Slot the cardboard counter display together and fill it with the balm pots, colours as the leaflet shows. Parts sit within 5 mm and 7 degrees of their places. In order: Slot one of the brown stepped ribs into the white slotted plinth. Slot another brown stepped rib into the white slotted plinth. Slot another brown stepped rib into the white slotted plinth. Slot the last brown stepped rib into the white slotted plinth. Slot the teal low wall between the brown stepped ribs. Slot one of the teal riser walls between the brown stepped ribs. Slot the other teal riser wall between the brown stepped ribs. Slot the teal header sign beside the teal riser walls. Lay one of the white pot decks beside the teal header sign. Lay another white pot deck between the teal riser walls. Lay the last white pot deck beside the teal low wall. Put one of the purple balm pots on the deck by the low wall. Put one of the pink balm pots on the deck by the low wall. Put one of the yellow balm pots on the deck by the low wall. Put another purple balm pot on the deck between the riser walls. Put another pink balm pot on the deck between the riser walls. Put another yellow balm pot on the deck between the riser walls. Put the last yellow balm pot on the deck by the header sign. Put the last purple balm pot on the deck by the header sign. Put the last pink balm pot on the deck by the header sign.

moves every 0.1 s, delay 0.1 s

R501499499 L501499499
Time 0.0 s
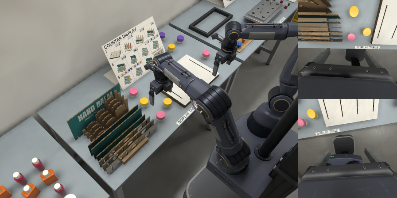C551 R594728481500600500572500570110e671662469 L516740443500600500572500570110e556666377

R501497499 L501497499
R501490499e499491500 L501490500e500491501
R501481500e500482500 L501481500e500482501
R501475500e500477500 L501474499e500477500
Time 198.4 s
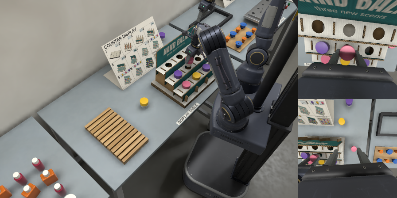C551 R578719580484598511559500581061e655648536 L560753526484598514567500574048e564658449

L500506499
L500513499
L500518498
L501518498
L501518498
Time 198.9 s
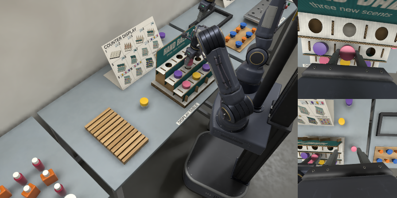C551 R578719580484598511559500581061e655648536 L559759525484598514567500574048e563659452

L501515499
L500510499
hold
hold
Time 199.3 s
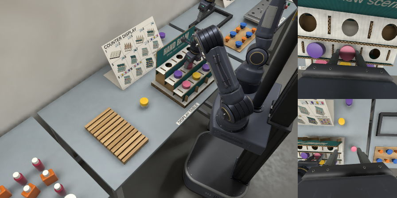C551 R578719580484598511559500581061e655648536 L559765526484598514567500574048e563661454

hold
R485502503500499501511 L501499499500500500513
R468506508501498501500 L501496498
R456513512501497501500 L500482498
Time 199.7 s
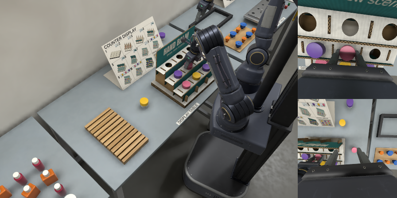C551 R572720582483598511558500582066e649648538 L560764525484598514567500574048e563661454

R452519514501496502500 L499467494
R455526514499493502500 L492463482501498500500
R459533513497489502500 L484467469500496500500
R465540513496487502500 L476474458500495500500
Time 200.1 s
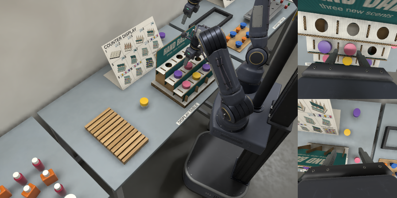C551 R553731588481598508549503587072e630653546 L556751519484598514565500576061e564655442

R471545513496487502500 L472480454500494500500
R478549511498488501500 L470483451499494500500
R483552510501489501500 L470483451499494500500
R489555509503489500500 L470482450499494500500
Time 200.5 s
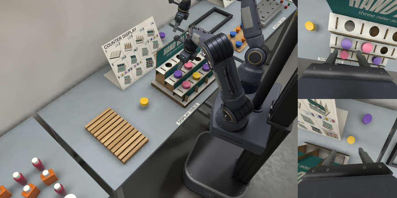C551 R541754594479598501531506595072e617664555 L543742497483598512557500582061e566650423

R494554509504490500500 L470482451500494500500
R497547507505492500500 L470483451500494500500
R499537505504494500500 L470483451499494500500
R500521502 L471482451499494500500
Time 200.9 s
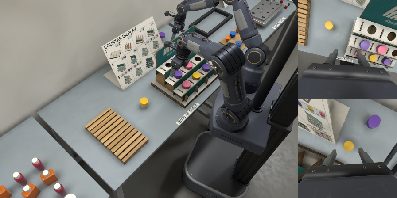C551 R540771596479598504521501598072e610672561 L532736480482598511551500586061e572648407

R501508500501499500500 L470482451500493500500
L471483453500494500500
L470483452499494500500
L470483452499494500500
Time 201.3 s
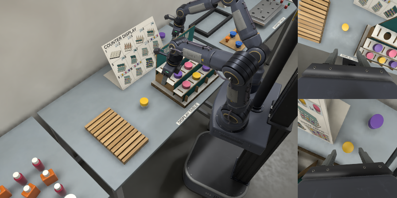C551 R540773597479598504521500598072e609673561 L519729460482598509543500590061e580648398

L471482453500494500500
L470482451500494500500
L471483453499494500500
L475485459499494500500
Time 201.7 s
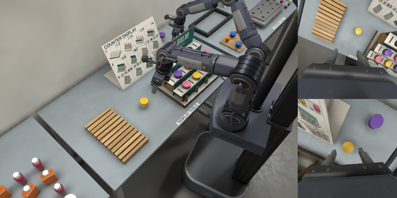C551 R540773597479598504521500598072e609673561 L507722440481598508536500593061e583648395

L481488468500496500500
L489493481500498500500
hold
hold
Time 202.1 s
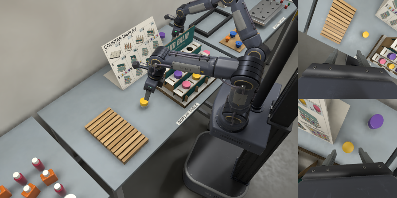C551 R540773597479598504521500598072e609673561 L501719431482598507532499595061e583648394

hold
hold
hold
L502500501
hold
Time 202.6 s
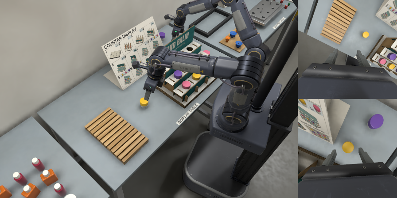C551 R540773597479598504521500598072e609673561 L501719431481598507532500595061e583648394

hold
hold
R500510500
R500520501
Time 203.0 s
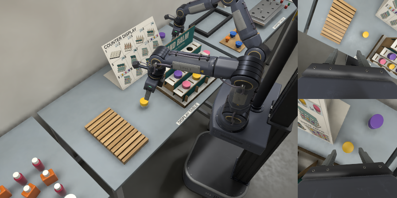C551 R540773597479598504521500598072e609674561 L502719431481598507532500595061e583648394

R500527501
R499525500
R500523499
R500518500500500500460
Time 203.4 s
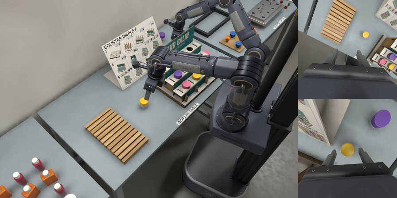C551 R539784597480598504521500598072e605679564 L502719432481598507532500595061e583648394

R501511500500500500460
R501505500500500500460
R501500500500500500460
R501499499500500500460
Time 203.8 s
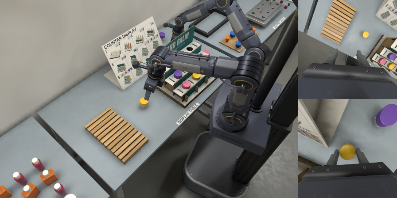C551 R539788597480598504521500598048e604681565 L502719432481598507532500595061e583648394

R500499499500500500490
R500499499500500500490
R501499500500500500490
hold
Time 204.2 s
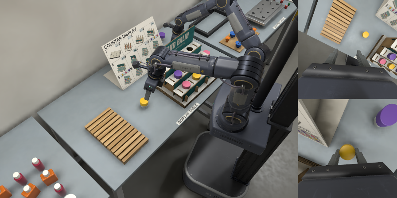C551 R539788597480598504521500598048e604681565 L502719432481598507532500595061e583648394

hold
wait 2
R501485499
R502471499
R509460500
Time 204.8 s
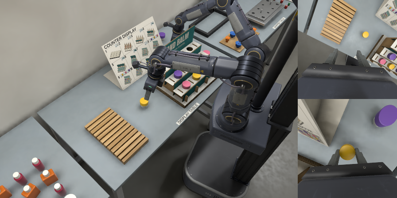C551 R539783597480598504521500598048e606678564 L502719432481598507532500595061e583648394

R521461500500501500500
R537470500500502500500
R551481499500503500500
R557488497500504500500
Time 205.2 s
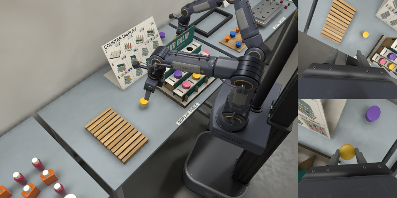C551 R553771597480598505523500597048e619667560 L502719431482598507532500595061e583648394

R556488494500504500500
R554486488500506500500
R553483482499507500500
R550479476499509499500
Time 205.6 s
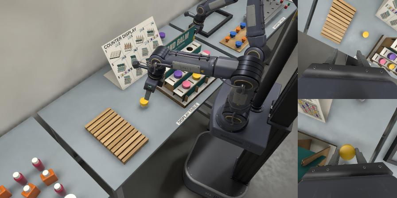C551 R576765593479598507531500595048e636656553 L502719432482598507532500595061e583648395

R544477471500510499500 L501499499
R538476465500511499500
R532476459499512500500
R520478454499512500500
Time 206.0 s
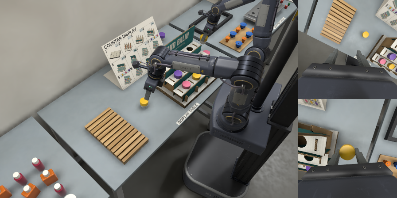C551 R592755579481598510546500589048e653649539 L502719431482598507532500595061e583648395

R507481450500512500500
R491487448500511499500
R478492450499509499500
R468496451499508500500
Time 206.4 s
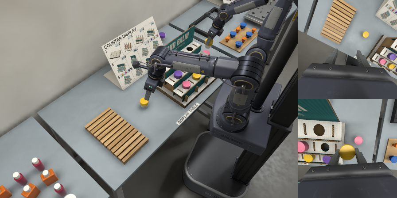C551 R590750558484598512559500581048e661648533 L502719431481598507532500595061e582648395

R466500456500508500500
R469507466500506500500
R476513480499504501500
R486510491499502501500
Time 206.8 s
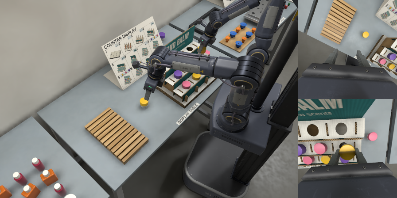C551 R578752545485598514566500575048e650648537 L501719431481598507532500595061e582648395

R495504497
hold
hold
hold
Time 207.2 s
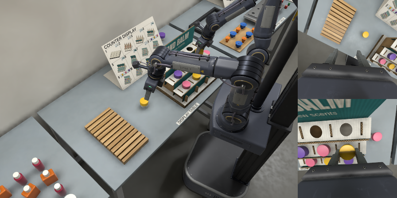C551 R576754544485598514566500575048e647648538 L502719431481598507532500595061e583648395

hold
hold
R502499501
hold
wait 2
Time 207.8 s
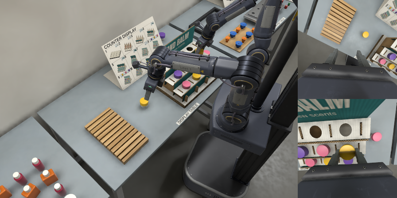C551 R577753544485598514566500575048e648648538 L502719431481598507532500595061e583648395

R501507499
R501514498
R501518498
R500518499
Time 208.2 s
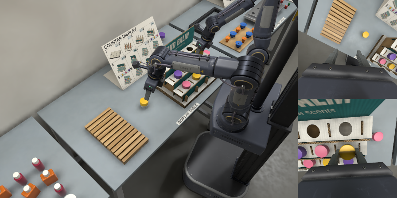C551 R576758544485598513567500575048e644648539 L502719431481598507532500595061e582648395

R501517500
R502516500
R502510499
R501503499
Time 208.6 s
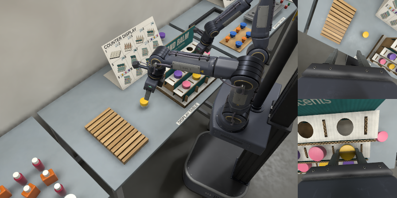C551 R577765544485598513566500575048e638650541 L502719431481598507532500595061e583648395

hold
hold
R501499500500500500513 L500508507501505501512
R501497500 L498518514502511502500
R501483500 L497526520502516502500
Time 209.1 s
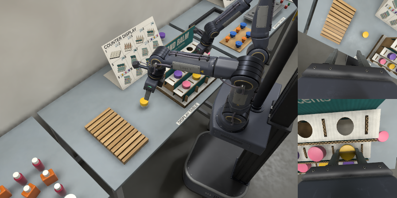C551 R577765544485598514566500575048e639649541 L501721433481598508536499593061e581648395

R502467501 L496529522503519503500
R503457510500499500500 L497530523504520503500
R503457520500498500500 L497530523504520503500
R502459532500497500500 L497530524503520503500
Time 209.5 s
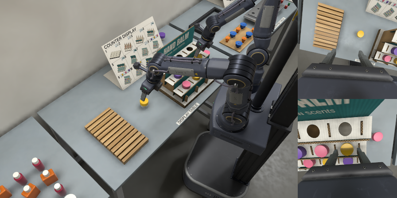C551 R577751546484598514566500575061e651648537 L499733442481597518560497580073e574649398

R502462538500497500500 L496530524503519503500
R503462542500497500500 L497530524504520503500
R503462542500497499500 L497530523504520503500e472512503
R503462541500497499500 L497529522503519503500
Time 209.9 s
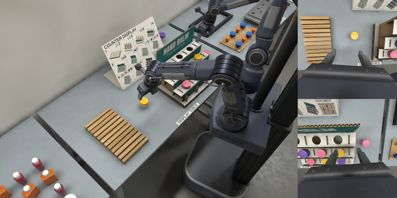C551 R577735562484598512562501578061e657648535 L497746452484595527580497560073e564653400

R502463541500497500500 L497530523503519502500
R502468536500497500500 L497530524504520502500
R502474529500497500500 L498530523504520503500
R502485517 L498530522504519503500
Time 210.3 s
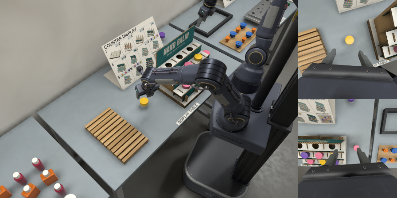C551 R578721578484598511559501581061e655648536 L496759462490593535594497535073e551661402

R501494505501500500500 L497529522504519503500
L498526519503517502500
L498520515502513502500
L500510508502507502500
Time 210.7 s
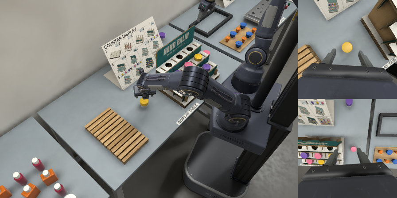C551 R578719581484598512558500581061e655648536 L494771471497591541600499510073e540670404

hold
L501499500500500500500
L501499500
hold
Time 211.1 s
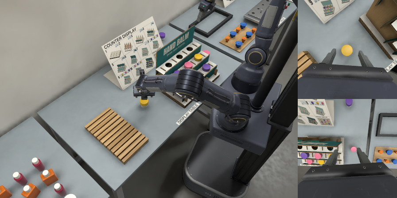C551 R578719581484598512558500581061e655648536 L494772473497591542600500506073e539671404

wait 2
L501499499
L500499499
hold
L501499499
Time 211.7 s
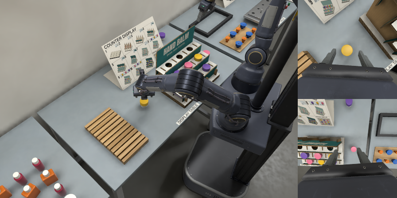C551 R578719581484598512558500581061e655648536 L494773472497591542600500506073e539671404

hold
hold
L501509501
L500520503
L500526504
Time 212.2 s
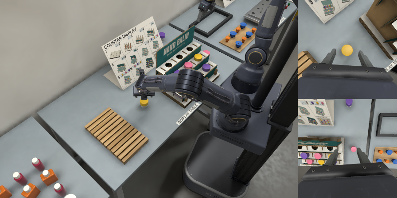C551 R578719581484598512558500581061e655648536 L494775472498591542600500506073e537673404

L500525504
L501522502
L501519500500500500460
L501511499500500500460
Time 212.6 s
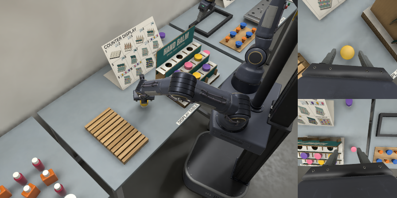C551 R578719581484598512558500581061e655648536 L494785474498591542600500506073e532678406

L501504500500500501460
L501500500500500501460
L501499500500500500460
L501499500500500500490
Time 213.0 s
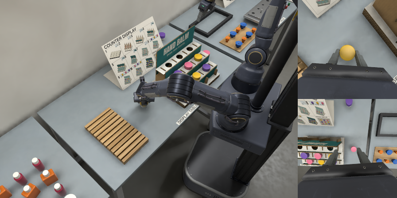C551 R578719581484598512558500581061e655648536 L494787474497591542600500506048e532679407

L501499500500500500490
L501499500500500500490
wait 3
L501487499
L501473499
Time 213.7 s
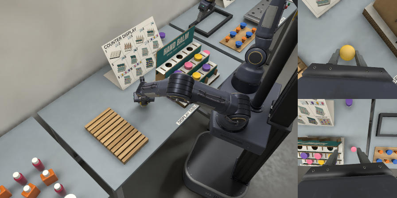C551 R578719581484598512558500581061e655648536 L494787474498591542600500506048e533678407

L502461501
L504457503500499500500
L507453507500494500500
L510450511500488500500
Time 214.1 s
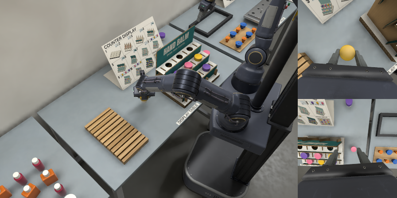C551 R578719581484598512558500581061e655648536 L495772475497591542600500507048e541668406

L513450514500485500500
L514450516500484500500
L515451517500484500500
L516451518500483500500
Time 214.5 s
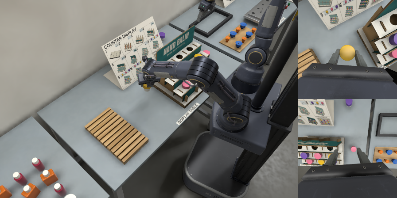C551 R578719581484598512558500581061e655648536 L499751481487591540596501528048e555656409

L520458522500482500500
L523467526500482500500
L527480530501482500500
L531490534501481500500
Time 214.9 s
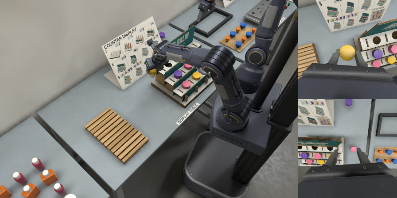C551 R578719581484598512558500581061e655648536 L508735491478591536586501552048e565650414

L533499536500483500500
L535503538500485500500
L535508538501488499500
L534511537501492500500
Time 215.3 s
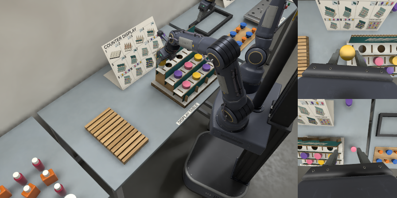C551 R578719581484598512558500581061e655648536 L521735507470591530571501570048e570649427

R501499499 L523516530500496500500
L512519522500498500500
L504515511
hold
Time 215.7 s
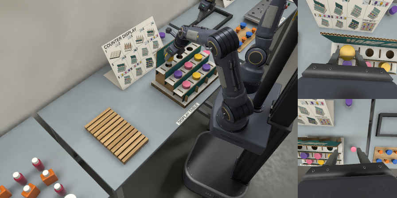C551 R578719581484598512558500581061e655648536 L529742519468591528567501574048e570651438

L501499498
hold
L501500499
L500506500
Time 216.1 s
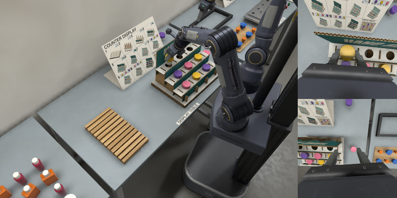C551 R578719581484598512558500581061e655648536 L529743519468591528567500574048e570651438

L500513500
L500517499501499500500
L500518499
L501518498
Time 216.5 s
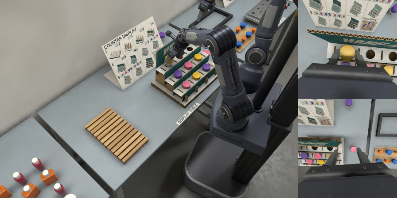C551 R578719581484598512558500581061e655648536 L529748519468590528566500575048e569652441

L501515499
L501509498
L500503499
hold
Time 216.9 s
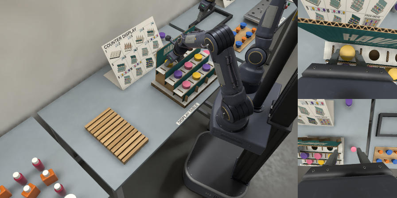C551 R578719581484598512558500581061e655648536 L529754519468590528567500575048e569653444

hold
R490504509501498501511 L501499498500500500513
R479510519501495503500 L501496498
R470516527501493504500 L501484498
